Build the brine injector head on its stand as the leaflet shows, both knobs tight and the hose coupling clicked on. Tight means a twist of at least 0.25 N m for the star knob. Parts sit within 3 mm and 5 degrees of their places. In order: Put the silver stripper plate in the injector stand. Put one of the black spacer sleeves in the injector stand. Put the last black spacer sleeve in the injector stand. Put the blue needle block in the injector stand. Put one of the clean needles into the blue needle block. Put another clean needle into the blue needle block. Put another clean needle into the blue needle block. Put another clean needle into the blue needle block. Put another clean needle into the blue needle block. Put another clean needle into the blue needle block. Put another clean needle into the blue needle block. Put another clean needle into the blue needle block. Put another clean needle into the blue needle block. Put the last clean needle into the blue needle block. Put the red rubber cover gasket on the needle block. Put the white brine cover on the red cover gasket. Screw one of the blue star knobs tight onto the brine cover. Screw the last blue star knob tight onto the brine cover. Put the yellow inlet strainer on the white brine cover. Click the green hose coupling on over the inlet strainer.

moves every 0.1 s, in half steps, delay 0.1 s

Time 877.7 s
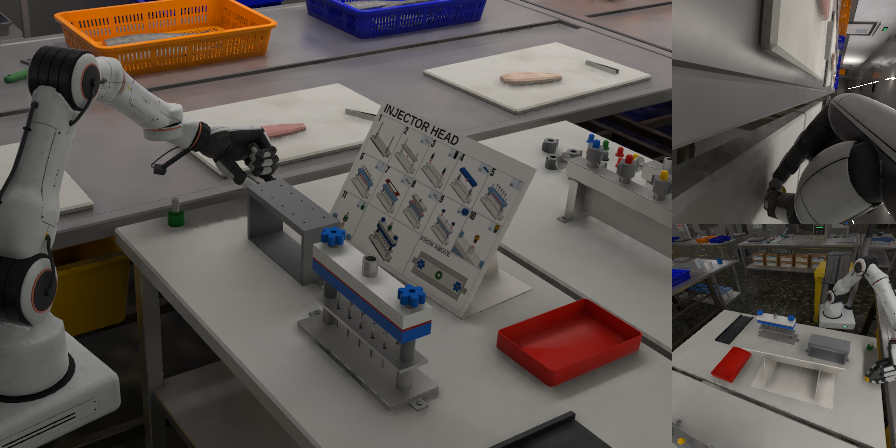C528 R473735735572560466543501591003t521548676i523579678m509564589r485561579l469559572e390639640

hold
hold
hold
R500498496
hold
hold
R501498497
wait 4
R499500498
R501502497
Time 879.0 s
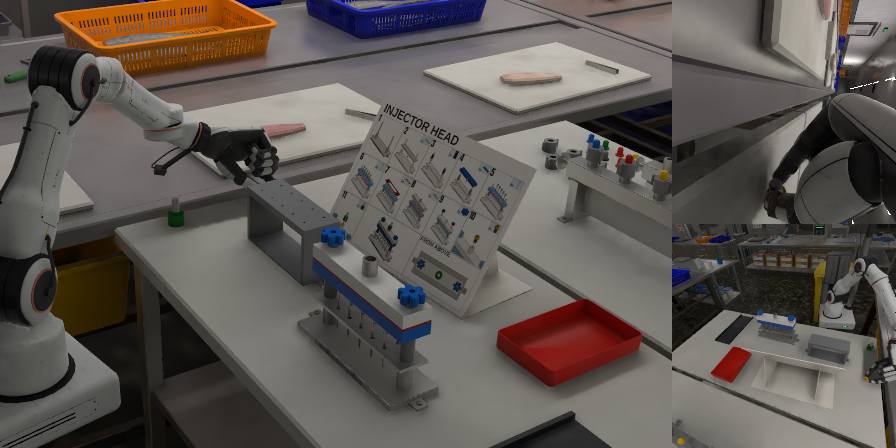C528 R473735734572560466542501591003t521548676i523579678m509564589r485561579l469559572e390639640

hold
R501500497
Rt502510497i501491497
R499498498
hold
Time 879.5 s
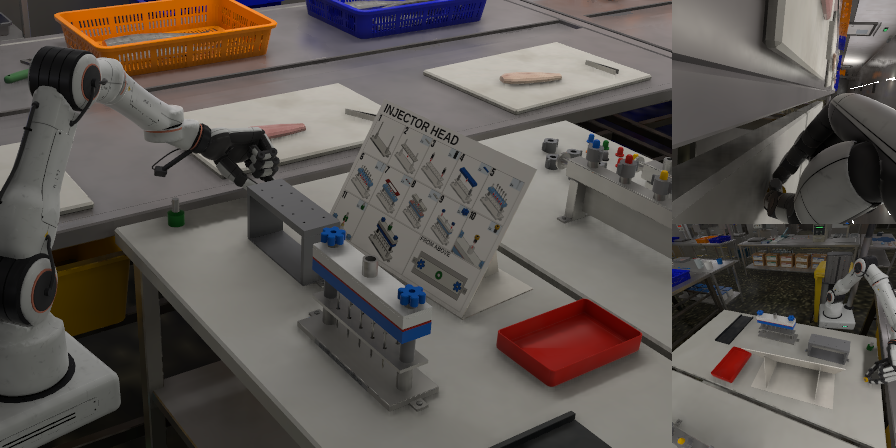C528 R474736735572560466542501591003t522548676i523580678m509564589r485561579l469559572e390639640

hold
Rt501505499i501496499
Rt499500500i500499500
Rt500499500i500501500
Rt500498500i500501500
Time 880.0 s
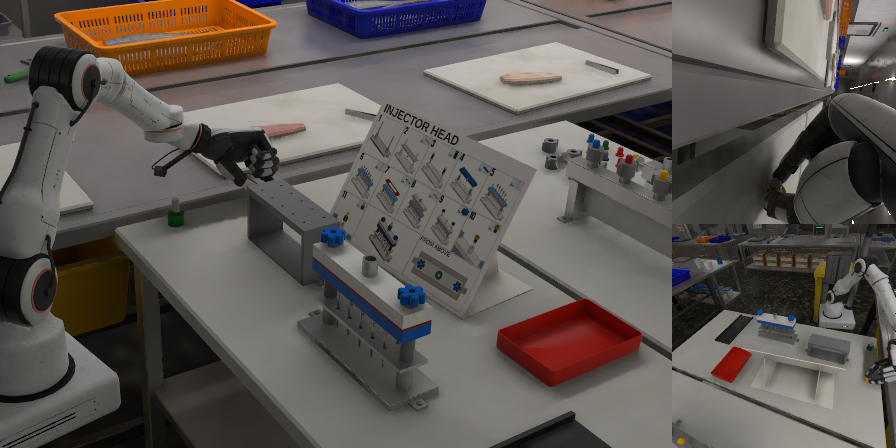C528 R473736735572560466542501591004t522547676i523581679m509564589r485561579l469559572e390639640

Rt500498500i499502500
Rt500498500i499503500
Rt500496500i499508500m500497504r500497504l501498504
Rt500497500m500499505r501496505l500498504
Rt500499500m500498511r500497509l501497508
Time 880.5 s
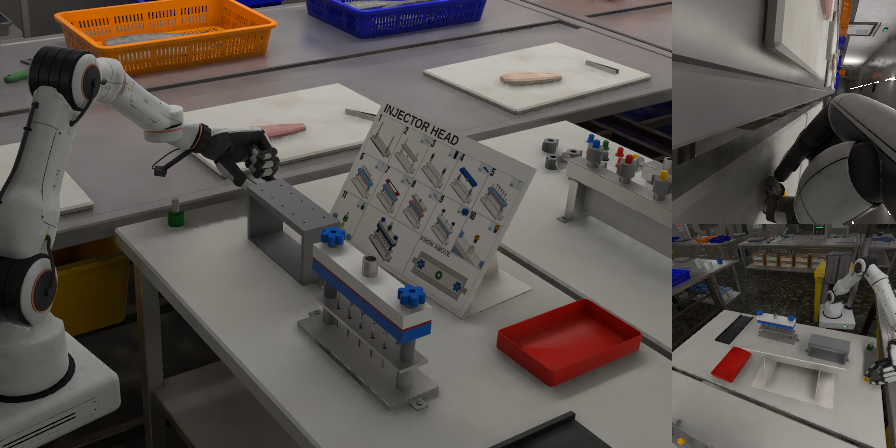C528 R473736735572560466542501591010t521543676i522586678m509563591r485559582l469558574e390639640

Rt500502500m500500507r500499506l500499505
Rt500502500l501500505
Rm500500503r500500503l501500502
Rm500500503r500500503l501500502
Rm500500503r500500503l500500502
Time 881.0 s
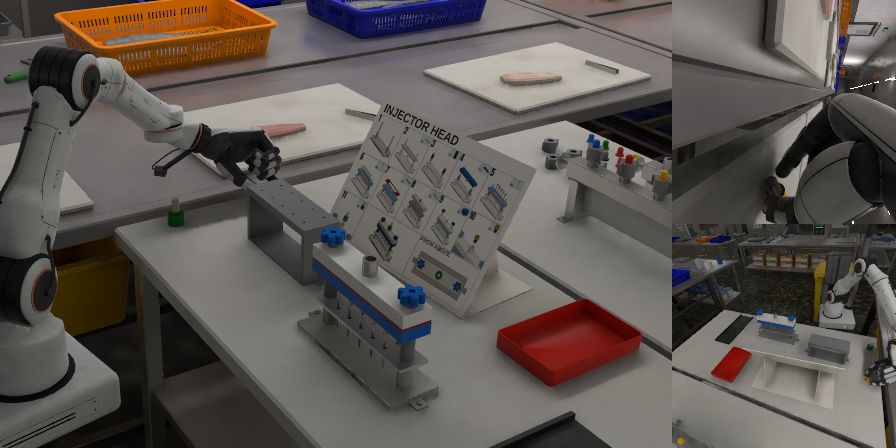C528 R473736735572560466542501591011t521544676i522590679m509562601r486557590l470556582e390639640

Rm499500503r500500503l500500502
Rm499500503l500499502
hold
Rm500500502
hold
R499496498t500494500i499505499
R499492498t500493500i499506499
R500488496502500506500t500495500i499504500
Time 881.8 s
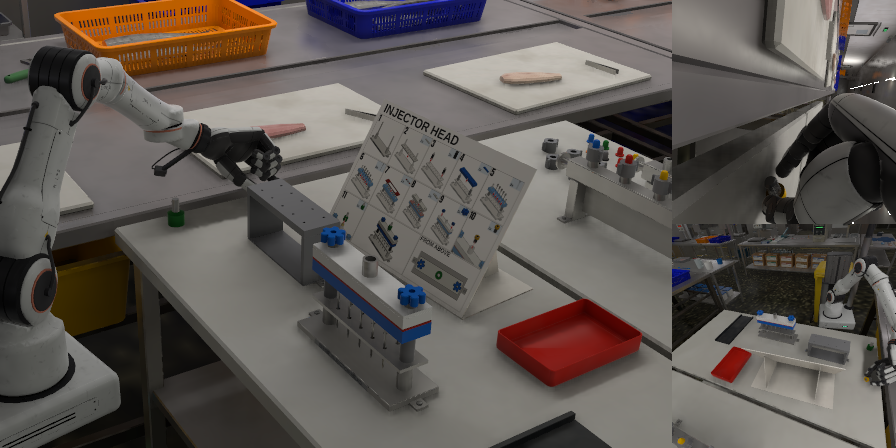C528 R473735735572560466542501591014t521541676i522591678m509562606r486557593l469555584e390639640

R504486494508502514500t500497500i500504500
R506488493510502520500
R505490496511500524500i500502500
R505490496513498523500
R506490493513500523500
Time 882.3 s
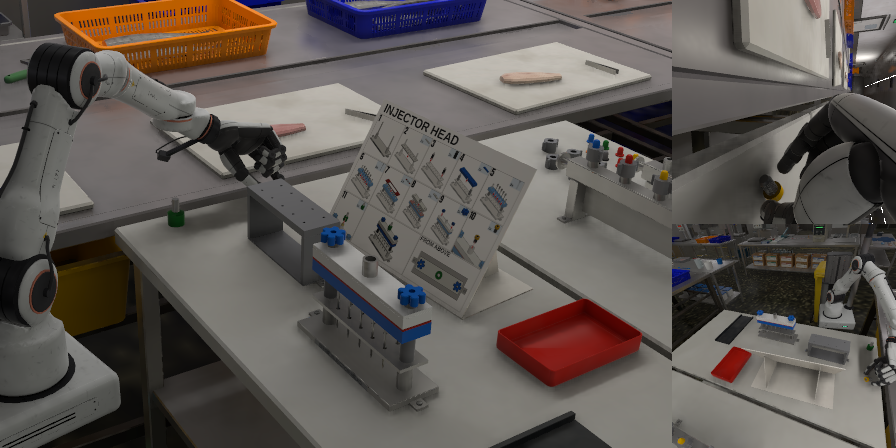C528 R474734734562573470543501590021t521537676i522596678m509562606r486557593l469555584e391637636

R506492493511500524500
R507494495512498525500
R508492493512500525500
R510490492511500524500
R508492493511500524500
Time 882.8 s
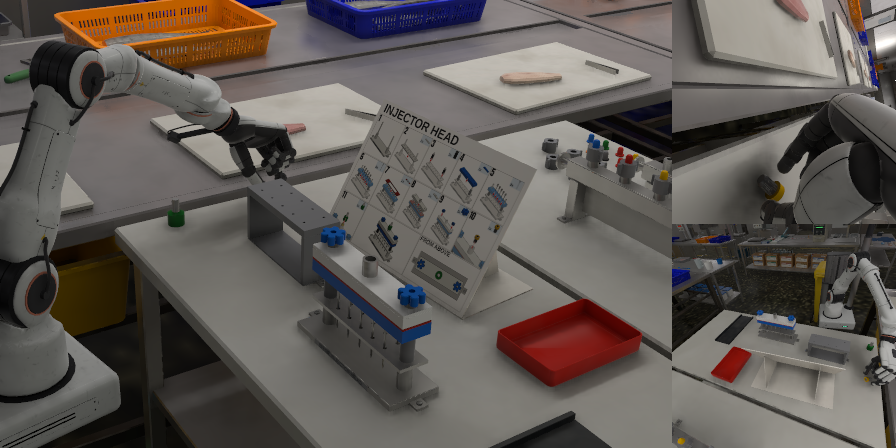C528 R474733734544587478542501591021t521537676i522596678m509562606r486557593l469555584e394634630

R508496493514500525500
R508496493514500525500
R508496493511500524500
R508496493511500524500
R508496493512500525500
